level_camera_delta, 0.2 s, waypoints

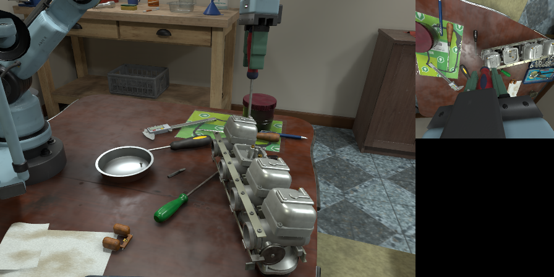R 101 173 659, -2 99 -16, 20 -15 -97, 31. Camera 424, 1 48 88, 100 -3 0

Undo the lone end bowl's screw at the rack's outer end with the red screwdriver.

R500499500499609483490
